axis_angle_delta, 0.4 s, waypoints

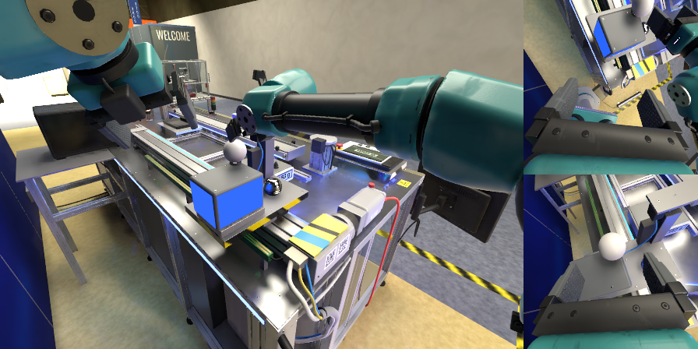R 643 36 1355, 69 46 -56, 55 -83 0, 94. L 399 159 1437, 56 -11 -82, 16 -96 24, 94. Camera 61 0 1530, 89 0 -46, 0 -100 0

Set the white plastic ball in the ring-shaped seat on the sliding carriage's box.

right position: -0.4 -0.3 0.6; rotation: 0.58 0.11 0.81 0.1
left position: 0.0 0.0 0.0
